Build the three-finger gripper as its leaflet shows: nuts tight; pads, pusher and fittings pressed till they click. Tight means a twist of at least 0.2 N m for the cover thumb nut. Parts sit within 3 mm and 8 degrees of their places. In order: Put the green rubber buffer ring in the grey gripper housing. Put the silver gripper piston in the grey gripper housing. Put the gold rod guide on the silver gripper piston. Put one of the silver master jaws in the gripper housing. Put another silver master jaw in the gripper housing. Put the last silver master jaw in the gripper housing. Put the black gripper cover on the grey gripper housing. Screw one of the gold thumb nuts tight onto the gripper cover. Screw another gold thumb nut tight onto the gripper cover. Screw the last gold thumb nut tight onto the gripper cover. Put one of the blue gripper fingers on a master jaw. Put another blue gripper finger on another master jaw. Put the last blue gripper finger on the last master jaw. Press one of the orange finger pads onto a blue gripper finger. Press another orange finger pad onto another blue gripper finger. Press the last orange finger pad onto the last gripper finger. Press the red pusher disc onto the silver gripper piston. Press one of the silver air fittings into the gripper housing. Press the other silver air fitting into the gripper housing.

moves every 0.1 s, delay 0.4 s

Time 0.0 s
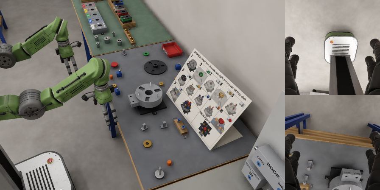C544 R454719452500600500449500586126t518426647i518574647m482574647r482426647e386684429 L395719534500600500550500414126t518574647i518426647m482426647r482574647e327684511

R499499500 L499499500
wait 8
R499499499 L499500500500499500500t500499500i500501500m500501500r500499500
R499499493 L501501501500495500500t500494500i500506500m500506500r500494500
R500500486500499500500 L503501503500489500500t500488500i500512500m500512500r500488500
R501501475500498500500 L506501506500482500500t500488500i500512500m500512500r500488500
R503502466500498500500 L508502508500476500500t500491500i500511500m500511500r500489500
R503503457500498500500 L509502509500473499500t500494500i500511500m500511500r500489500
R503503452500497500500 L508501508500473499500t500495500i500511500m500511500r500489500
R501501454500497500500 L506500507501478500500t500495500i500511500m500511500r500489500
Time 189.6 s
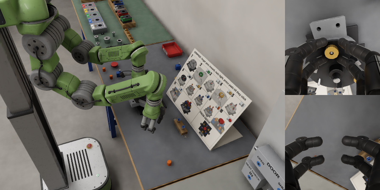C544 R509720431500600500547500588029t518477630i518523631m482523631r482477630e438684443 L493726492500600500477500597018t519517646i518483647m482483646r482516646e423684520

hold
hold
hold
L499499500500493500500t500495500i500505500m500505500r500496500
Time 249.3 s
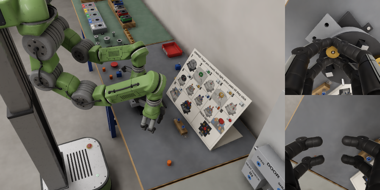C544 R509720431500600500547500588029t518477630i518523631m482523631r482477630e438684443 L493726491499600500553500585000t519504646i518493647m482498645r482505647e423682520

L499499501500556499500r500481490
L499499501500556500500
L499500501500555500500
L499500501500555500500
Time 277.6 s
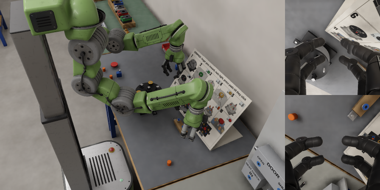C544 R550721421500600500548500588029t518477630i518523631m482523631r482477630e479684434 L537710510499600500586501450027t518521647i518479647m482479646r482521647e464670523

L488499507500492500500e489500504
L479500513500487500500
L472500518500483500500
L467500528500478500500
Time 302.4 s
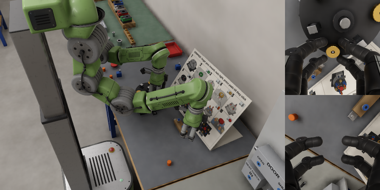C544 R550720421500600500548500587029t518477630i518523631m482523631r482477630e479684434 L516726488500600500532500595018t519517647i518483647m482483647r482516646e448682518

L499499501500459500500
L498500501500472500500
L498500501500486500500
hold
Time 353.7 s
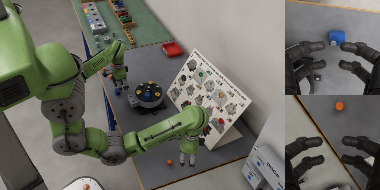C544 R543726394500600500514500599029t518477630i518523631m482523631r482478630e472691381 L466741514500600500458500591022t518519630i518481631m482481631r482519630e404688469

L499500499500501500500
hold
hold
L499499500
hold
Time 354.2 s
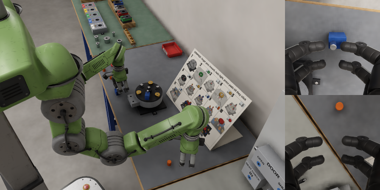C544 R543726394500600500514500599029t518477630i518523631m482523631r482478630e472691381 L467743514500600500458500591022t518519630i518481631m482481631r482519630e404689469

Lt500495500i500505500m500505500r500495500
hold
Lt500495500i500505500m500505500
Lt500497500i500505500m500505500r500495500
Lt500498500i500505500m500505500r500495500
Lt500497500i500505500m500505500r500495500
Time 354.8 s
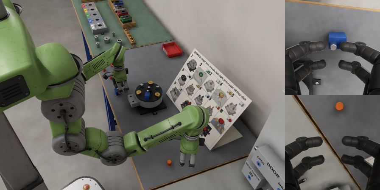C544 R542726394500600500514500599029t518477630i518523631m482523631r482478630e472691381 L467743514500600500458500591018t518517630i518483631m482483631r482518630e404689469

Lt500497500i500505500m500505500r500495500
Lt500501500i500501500m500505500r500495500
Li500500499m500505500r500495500
Lt500499499i500503498m500501499r500499499
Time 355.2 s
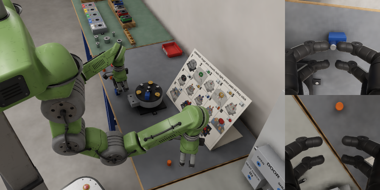C544 R542726394500600500514500599029t518477630i518523631m482523631r482478630e472691381 L467743514500600500458500591009t518513631i518488631m482489631r482512631e404689469

Lt500493496i500510494m500507495r500493495
Lt500488494i500517490m500514490r500487490
Lt500486491i500521486m500518486r500482487
L499497500t500487492m500517488r500483488
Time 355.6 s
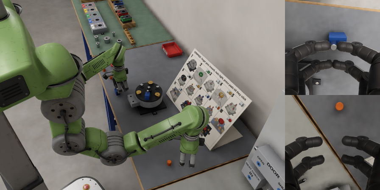C544 R542726394500600500514500599029t518477630i518523631m482523631r482478630e472691381 L467743514500600500458500591009t518514631i518489631m482493631r482507631e404689469

L499492499t500487492i500521486m500517488
L501485499500498500500
L505478499500497500500
L513472499500495500500
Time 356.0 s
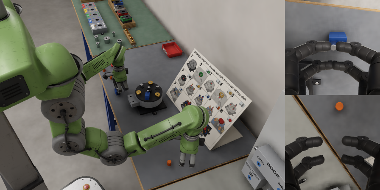C544 R543726394500600500514500599029t518477630i518523631m482523631r482478630e472691381 L467744514500600500458500591005t518511630i518491630m482495629r482506629e404689469

L523467500500492500500
L530463501500489500500
L533461501500487500500
L535463499500487500500
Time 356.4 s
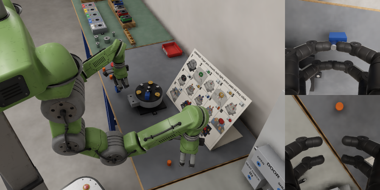C544 R542726394500600500514500599029t518477630i518523631m482523631r482478630e472691381 L468737514500600500456500590005t518511630i518491631m482495629r482506628e405687469

L537465495500486500500
L537471490500486499500
L534479485500487499500
L527487484500490499500
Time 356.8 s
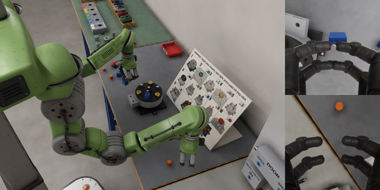C544 R543726394500600500514500599029t518477630i518523631m482523631r482478630e472691381 L479724514500600500444500583005t518511630i518491631m482495629r482506628e416679474

L519492486500493499500
L511497491500496499500
hold
hold
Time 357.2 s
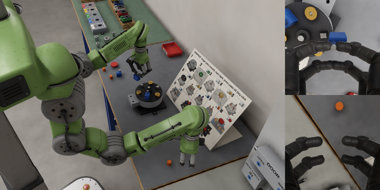C544 R543726394500600500514500599029t518477630i518523631m482523631r482478630e471691381 L496712510500600500427500569005t518511630i518491631m482495629r482506628e429671476

L498499500
hold
hold
hold
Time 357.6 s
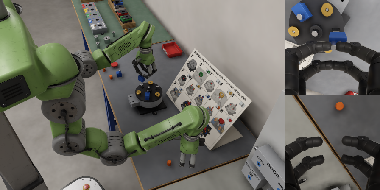C544 R543726394500600500514500599029t518477630i518523631m482523631r482478630e471691381 L501711507500600500424500565005t518511630i518491631m482495629r482506628e433669475

L498499500
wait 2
L498503499499500499500
L498507498499501499500
L497512499499501499500
L498514499
L498513500500500499500
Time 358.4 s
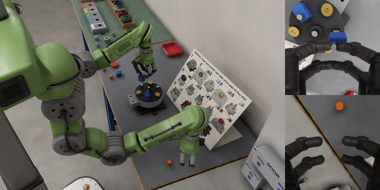C544 R543726394500600500514500599029t518477630i518523631m482523631r482478630e471691381 L501711507501600500424500565005t518511630i518491631m482495629r482506628e433669475

L499509500
L498507500
L498505500
hold
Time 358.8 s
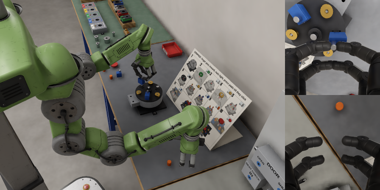C544 R543726394500600500514500599029t518477630i518523631m482523631r482478630e471691381 L501715506502600499425502566005t518511630i518491631m482495629r482506628e432672475

hold
Lt500486491r500483489
hold
L498500500
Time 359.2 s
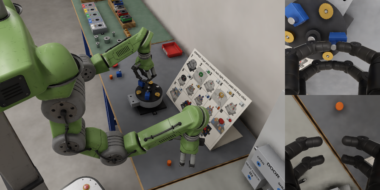C544 R543726394500600500514500599029t518477630i518523631m482523631r482478630e471691381 L501719506502600499425502566005t518511630i518491631m482495629r482506628e431674475

L498503500
L499506500
L499507500
L499506500
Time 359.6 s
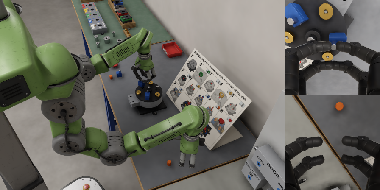C544 R543726394500600500514500599029t518477630i518523631m482523631r482478630e471691381 L501719506502600499425502566004t518511631i518491631m482495629r482505629e431674475

L498504500
hold
hold
L498500500t500492495i500512493m500509494r500491494
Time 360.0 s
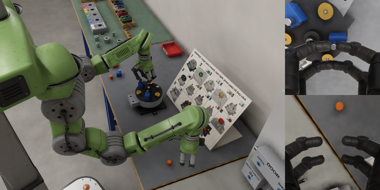C544 R543726394500600500514500599029t518477630i518523631m482523631r482478630e471691381 L501721506502600499425502566004t518511631i518491631m482495629r482505629e431675475

Lt500499500i500501500m500501500r500499500
Lt500501500i500499500m500499500r500501500
Lt500502500i500498500r500501500
Lt500502499i500498499m500499499r500501499
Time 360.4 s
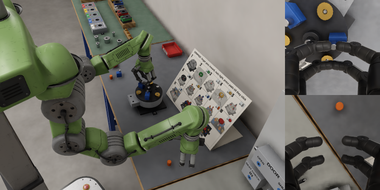C544 R543726394500600500514500599029t518477630i518523631m482523631r482478630e471691381 L501722506502600499425502566004t518511631i518491631m482495629r482505629e431676475

Lt500503499i500498499m500498499r500502499
Lt500508499i500492499m500490500r500510500
Lt500506500r500510501
Lt500502500i500495500m500491501
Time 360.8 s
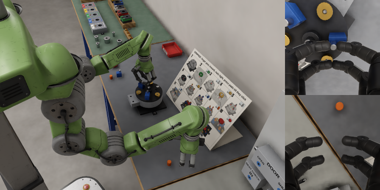C544 R543726394500600500514500599029t518477630i518523631m482523631r482478630e471691381 L501722507502600499425502566008t518513631i518489632m482493630r482507630e431676475

hold
Lr500502501
hold
L498495500
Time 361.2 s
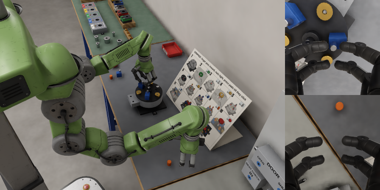C544 R543726394500600500514500599029t518477630i518523631m482523631r482478630e471691381 L501723507502600499425502566020t518519630i518484630m482487630r482514629e430676475

L498488500501500502500
L496483506501497502500
L492482516500492501500
L488486529500487500500
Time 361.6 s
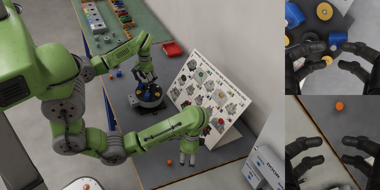C544 R543726394500600500514500599029t518477630i518523631m482523631r482478630e471691381 L501723507502600499425502566020t518518630i518482631m482482630r482518631e430676475

L485491539500483500500
L483497544500481500500
L481501544500480500500
L477506542500481500500
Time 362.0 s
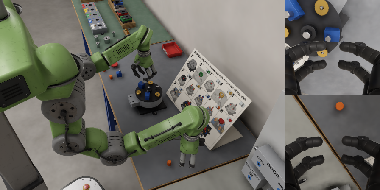C544 R543726394500600500514500599029t518477630i518523631m482523631r482478630e471691381 L499716511501600500420500560020t518518630i518482631m482482630r482518631e431673476

L472511540500481500500
L469515538501480500500
L467518536501480500500
L466522534501480500500
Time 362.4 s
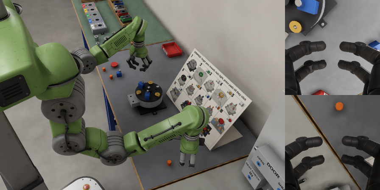C544 R543726394500600500514500599029t518477630i518523631m482523631r482478630e471691381 L492716529500600500407501536020t518518630i518482631m482482630r482518631e430671485

L464525532500481500500
L466526528500482500500
L469523523501484500500
L475518517501487500500
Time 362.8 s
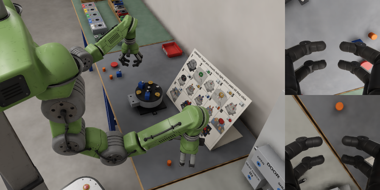C544 R542726394500600500514500599029t518477630i518523631m482523631r482478630e471691381 L479722544500600500400500509020t518518630i518482631m482482630r482518631e424674491

L482512511501491500500
L489506506500495500500
L495502502500498500500
hold
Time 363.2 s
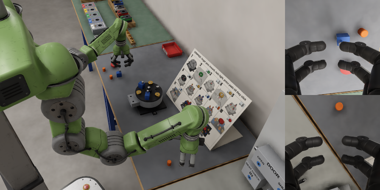C544 R542726394500600500514500599029t518477630i518523631m482523631r482478630e471691381 L467732554500600500401500486020t518518630i518482631m482482630r482518631e417678496

hold
hold
hold
hold
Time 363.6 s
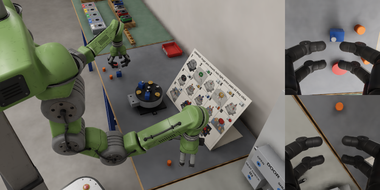C544 R542726394500600500514500599029t518477630i518523631m482523631r482478630e471691381 L462736558500600500403500477020t518518630i518482631m482482630r482518631e415679497

L499499499
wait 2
L498504498t500501500i500499500m500499500r500501500
L497509498
L497514498
L498515499r500501500
L498514498
L498509499
